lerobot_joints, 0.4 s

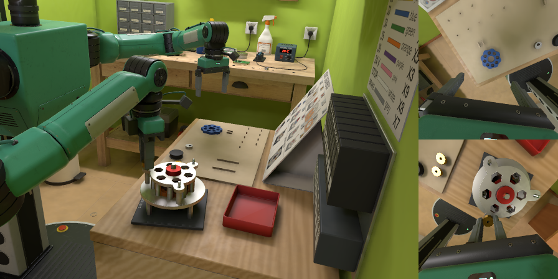R joints 75 46 -63 120 -91 109 -149, 490 -201 119, 0 1 -100, 65 -76 -1, 23. L joints 87 60 -72 110 94 -105 11, 534 321 156, 0 0 -100, -64 -77 0, 110. Torso joints 516. Camera 766 -878 503, -17 90 -41, 98 21 6
{"right_j1.pos": 74.8, "right_j2.pos": 46.1, "right_j3.pos": -62.8, "right_j4.pos": 119.6, "right_j5.pos": -91.3, "right_j6.pos": 108.9, "right_j7.pos": -149.4, "right_grip.pos": 21, "left_j1.pos": 87.1, "left_j2.pos": 59.5, "left_j3.pos": -72.4, "left_j4.pos": 110.0, "left_j5.pos": 93.9, "left_j6.pos": -104.7, "left_j7.pos": 10.9, "left_grip.pos": 100, "t1.pos": 516.0}

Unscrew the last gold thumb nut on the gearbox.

{"right_j1.pos": 75.3, "right_j2.pos": 46.3, "right_j3.pos": -63.7, "right_j4.pos": 119.6, "right_j5.pos": -91.1, "right_j6.pos": 108.2, "right_j7.pos": -149.9, "right_grip.pos": 18, "left_j1.pos": 87.0, "left_j2.pos": 59.6, "left_j3.pos": -72.5, "left_j4.pos": 110.1, "left_j5.pos": 93.8, "left_j6.pos": -104.5, "left_j7.pos": 10.8, "left_grip.pos": 100, "t1.pos": 517.9}
